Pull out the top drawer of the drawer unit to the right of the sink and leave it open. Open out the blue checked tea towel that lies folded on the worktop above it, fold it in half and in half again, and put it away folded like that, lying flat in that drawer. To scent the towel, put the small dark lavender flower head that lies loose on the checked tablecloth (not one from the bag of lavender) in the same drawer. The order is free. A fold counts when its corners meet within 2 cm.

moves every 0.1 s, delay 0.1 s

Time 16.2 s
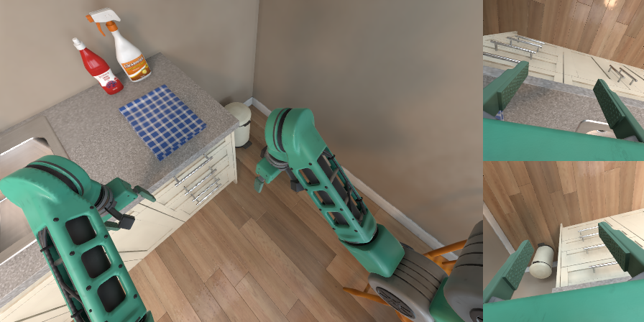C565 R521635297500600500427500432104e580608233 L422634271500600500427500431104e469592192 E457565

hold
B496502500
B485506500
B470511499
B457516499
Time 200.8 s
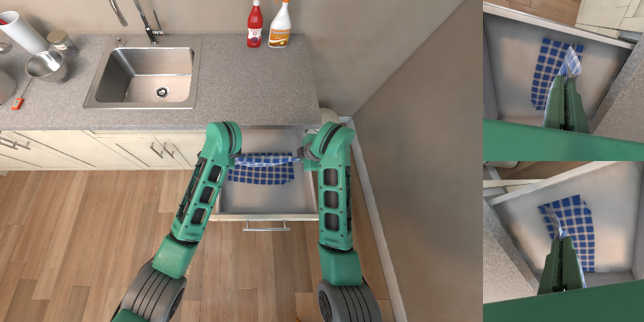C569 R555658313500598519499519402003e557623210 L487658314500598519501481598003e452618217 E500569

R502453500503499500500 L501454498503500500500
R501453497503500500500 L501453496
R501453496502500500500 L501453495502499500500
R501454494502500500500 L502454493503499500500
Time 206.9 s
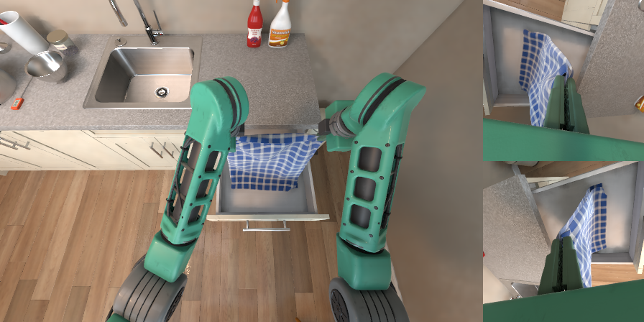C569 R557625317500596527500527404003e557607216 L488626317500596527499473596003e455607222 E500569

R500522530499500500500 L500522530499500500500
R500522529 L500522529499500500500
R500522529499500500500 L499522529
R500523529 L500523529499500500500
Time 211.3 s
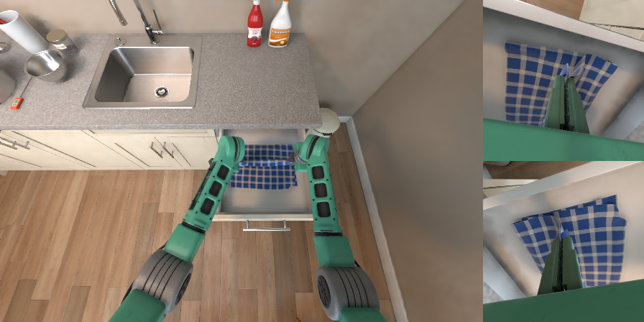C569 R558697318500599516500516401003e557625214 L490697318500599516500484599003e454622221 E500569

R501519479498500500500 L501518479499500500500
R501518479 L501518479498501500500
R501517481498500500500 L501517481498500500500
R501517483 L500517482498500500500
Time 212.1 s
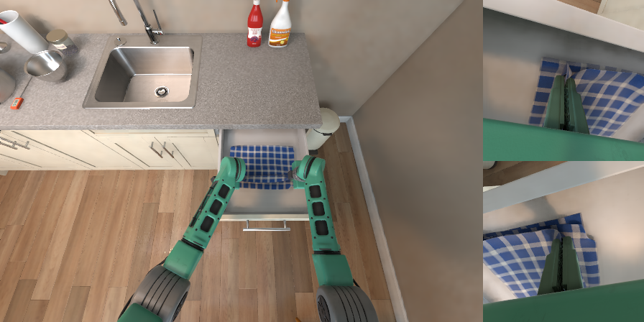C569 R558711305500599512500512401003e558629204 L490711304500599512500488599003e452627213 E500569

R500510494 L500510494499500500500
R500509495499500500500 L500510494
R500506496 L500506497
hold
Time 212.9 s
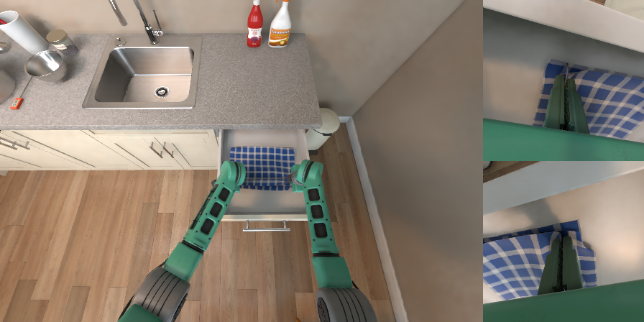C569 R558714303500599511500511401003e558630204 L490714302500599511500489599003e452627212 E500569

R500496500496500500500 L500497500496500500500
R500491501493500500500 L500493501492500500500
R500490502490500500500 L500491502490500500500
R500493500488500500500 L500492500489500500500
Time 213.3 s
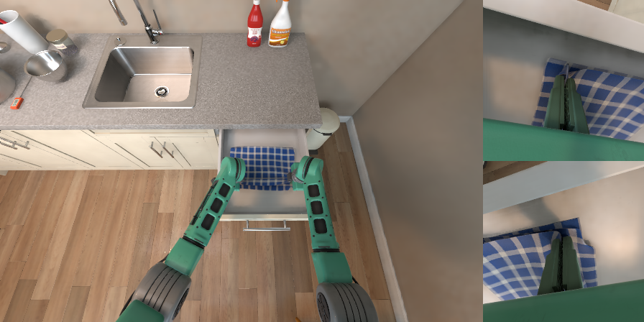C569 R558712303499600503500503400003e558628209 L490712302500600502500498600003e453625217 E500569

R500496498487500500500 L500496497488500500500
R500497497488500500500 L500497498488500500500
R501496498488500500500 L500497498488500500500
R501497497488499500500 L500497497488500500500
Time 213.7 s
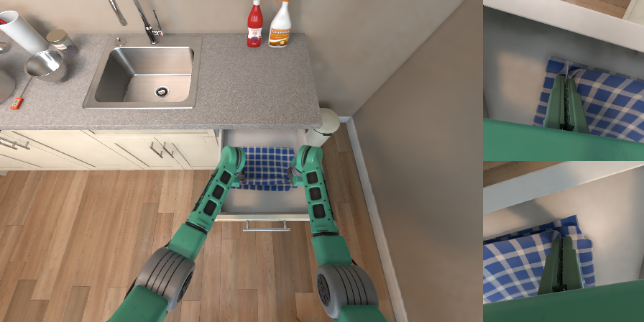C569 R558710302499599486500486401003e558624219 L490710301500599486500514599003e456620227 E500569

R500498498492500500500
L500498500497500500500
hold
R500501499
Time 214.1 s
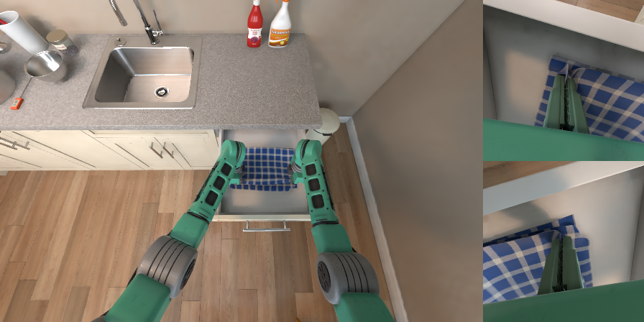C569 R558710301499598479500479402003e558622224 L490710301500598479500521598003e457617231 E500569

hold
hold
hold
R500505500496500500500 L500504501497500500500
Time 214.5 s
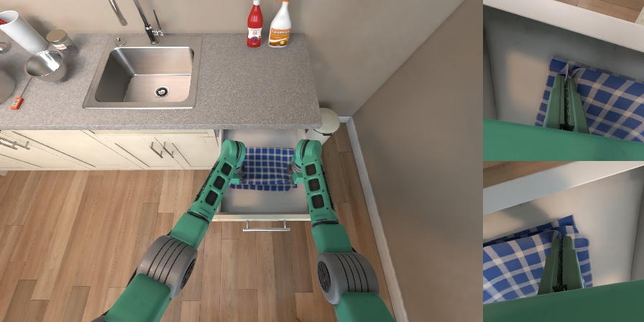C569 R558710301499598479500479402003e558622224 L490710301500598479500521598003e457617231 E500569

R500508501493500500500 L500507502494500500500
R500508506497500500500 L500506507497500500500
R500506509503500500500 L500504509503500500500
R500507505507500500500 L500506506507500500500
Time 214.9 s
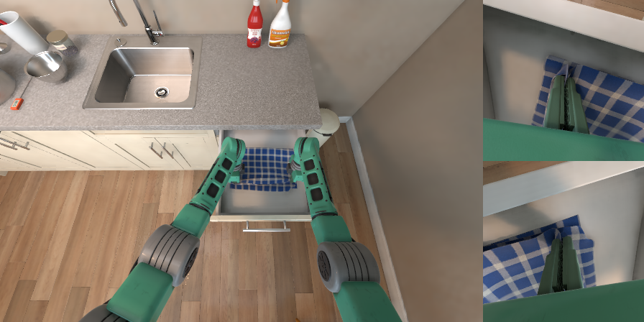C569 R558713303499597475500475403003e558620229 L490712303500597477500523597003e459613236 E500569

R500506507510500500500 L500506506509500500500
R500504510512500500500 L500503509511500500500
R500503510513500500500 L500502508512500500500
R500501507513500500500 L500501507512500500500
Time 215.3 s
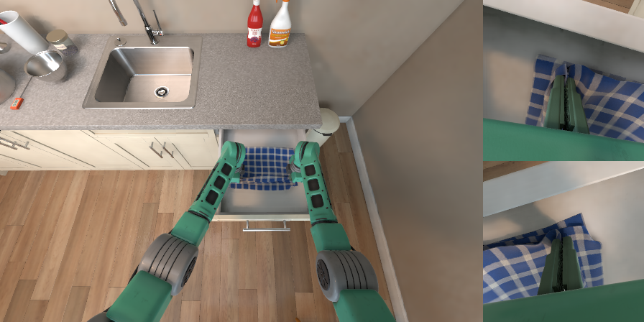C569 R558714307499600490500490400003e558624222 L490714306500600490500510600003e457619230 E500569

R500498506511500500500 L500499506511500500500
R500492504508500500500 L499495504509500500500
R501489502506500500500 L499491502506500500500
R500492500 L500493500
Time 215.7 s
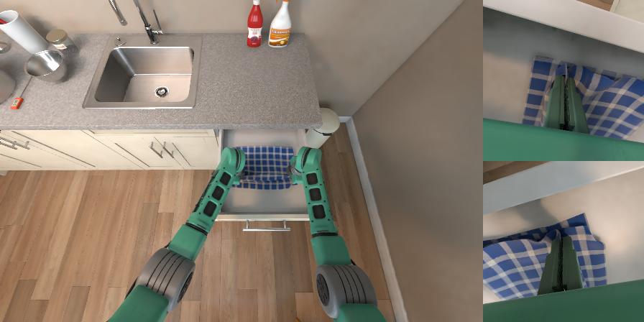C569 R558712308499600503500503400003e558627215 L490712308500600503500497600003e455623222 E500569

hold
R500499501
hold
L500500500
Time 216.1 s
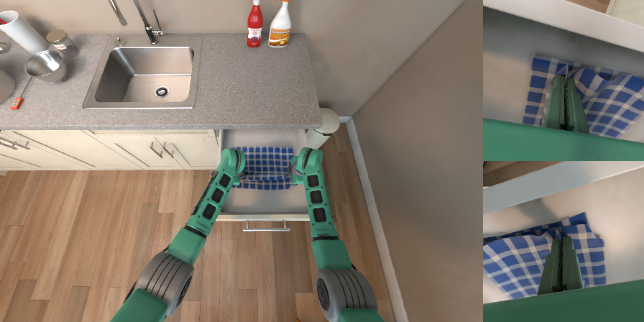C569 R558711308499600503500503400003e558627214 L490711308500600503500497600003e455623221 E500569

hold
hold
R501500495498500500500 L501500496498500500500
R502500488494500500500 L502500488495500500500
R503500484493500499500 L503500484493500500500
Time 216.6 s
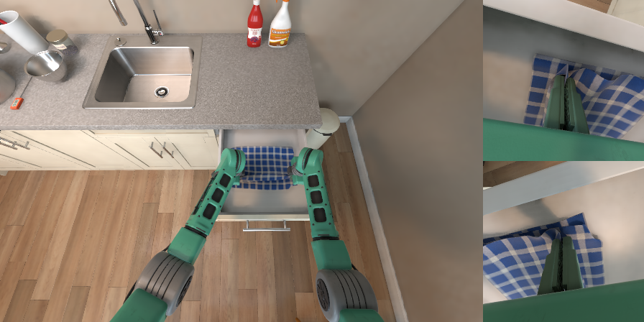C569 R559711306499600500500500400003e558627214 L491711306500600500500500600003e455623222 E500569

R503500485493500499500 L503501483493500500500
R502502487495500500500 L502501487495500500500
R501502492498500500527 L501502490497500500527
R500502495499500500500 L500502494
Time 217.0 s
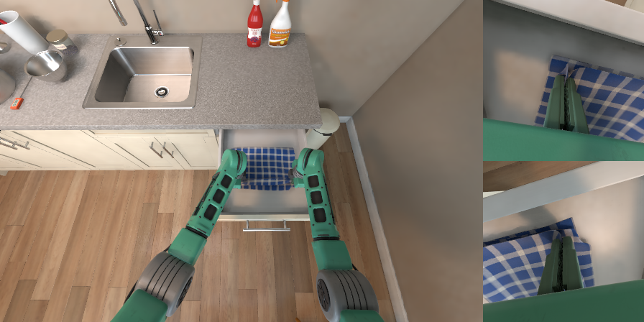C569 R560712301500600493500493400003e558627213 L492711300500600493500507600003e455623221 E500569

R500500497 L499501496
R500499497 L499500497
R501498496 L500498497
R500499495 L500498495
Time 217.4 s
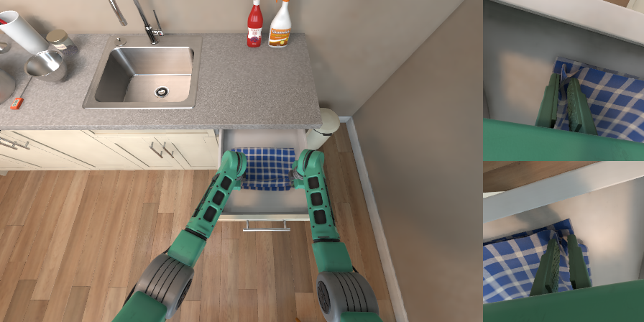C569 R560711300500600493500493400023e558627212 L491711299500600493500507600023e455624220 E500569

R500498496 L500497496
R500498496 L500498495
R500497496 L500498496
R500494497501500500500 L501494497501500500500
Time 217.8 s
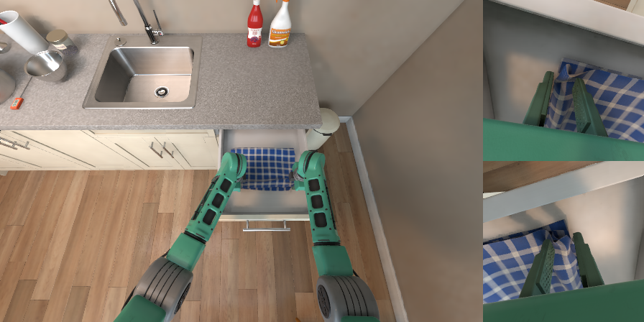C569 R560711298500600493500493400030e558627210 L491710297500600493500507600030e454625218 E500569

R500487500503500500500 L500488499503500501500
R500484501505500500500 L500483501505500501500
R500482501505500500500 L500481502505500500500
R500487501503500500500 L500486501504500500500
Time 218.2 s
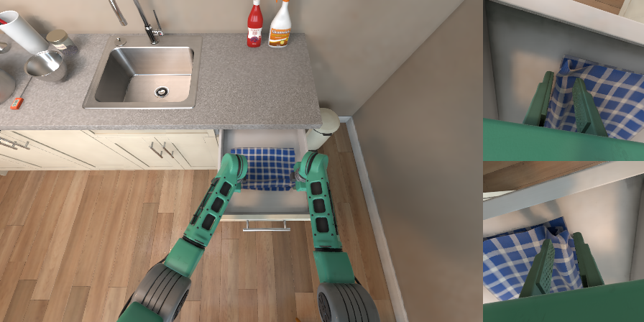C569 R560705298500600499500499400030e558628205 L491704297500600499500501600030e452626213 E500569

R500493501
hold
hold
hold
R493502494499500500500 L499501512
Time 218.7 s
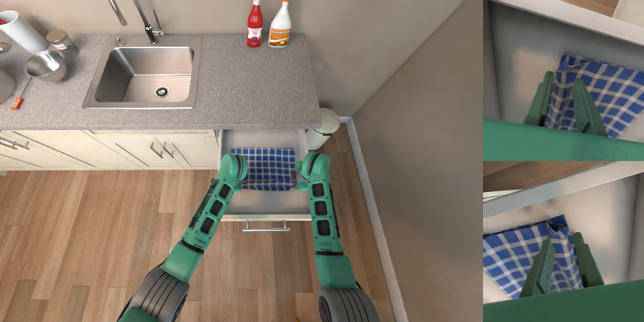C569 R560703298500600499500499400030e558628205 L491703297499600500500500600030e452626212 E500569

R487503488498500500500 L498503523
R483504485497500500500 L497503530
R483503485497500500500 L497504529
R483503484496500500500 L497504529
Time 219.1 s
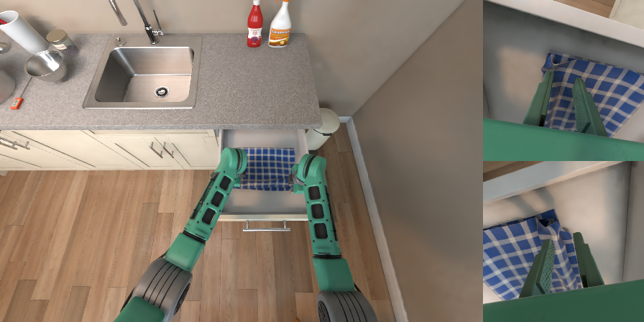C569 R555704294500600497500497400030e557628201 L491704306499600500500500600030e455622222 E500569

R483504485496500500500 L498503529
R486507488497500500500 L497504529
R490511490498500501500 L498505528
R495515495 L498510520e507477528
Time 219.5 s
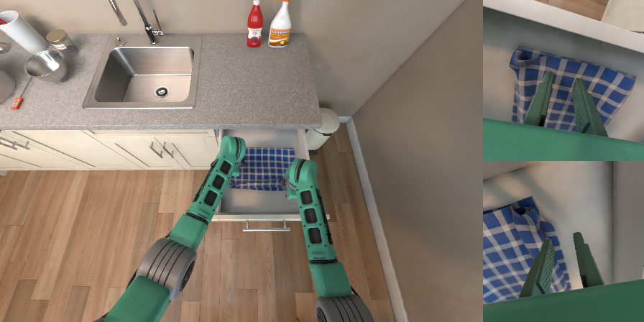C569 R548706288500600492500492400030e556629199 L490706318499600500500500600030e458615235 E500569

R498517499499500500500 L500514512e506481522
R499516501e499500504 L499517506e505487516
R499513501 L500515503
R500510501 L500512501
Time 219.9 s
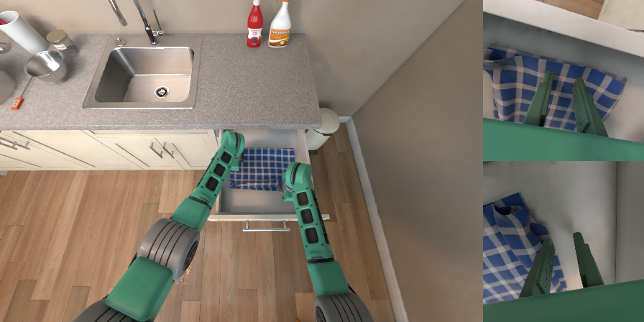C569 R547712287500600491500491400030e556629201 L489711322499600500500500600030e460609242 E500569

R500508502 L500510500
R500505501
L500502500
hold
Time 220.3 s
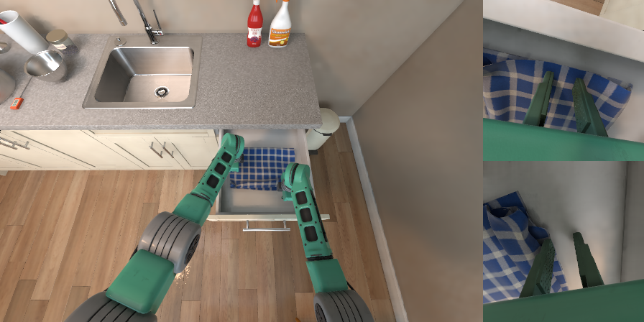C569 R547715288500600491500491400029e556629202 L489715323499600500500500600030e461607244 E500569

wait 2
L500501500
hold
R502502499 L500501500
R504502499
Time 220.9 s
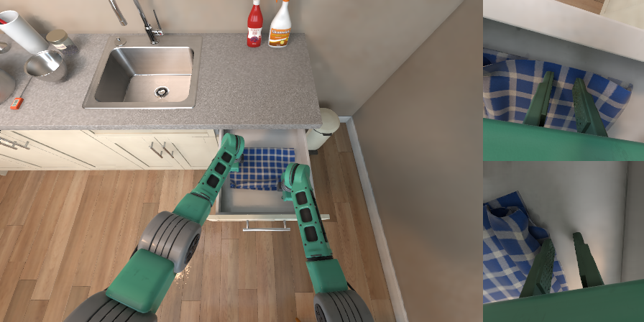C569 R547715288500600492500492400029e556629202 L489715323499600500500500600029e461607244 E500569

R505502499
R505502499
R505502499
R505502498
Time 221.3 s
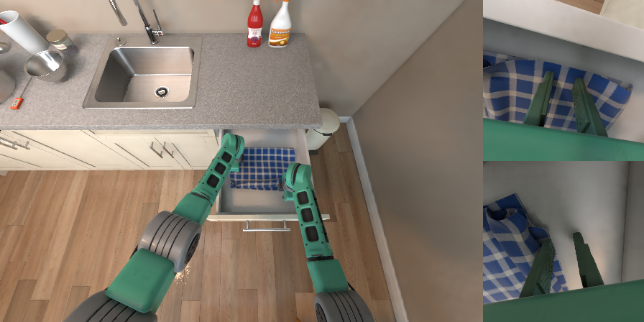C569 R549715288500600492500492400029e556629202 L489715323499600500500500600029e461607244 E500569

R505502498
R505502498
R505502499
R505502498
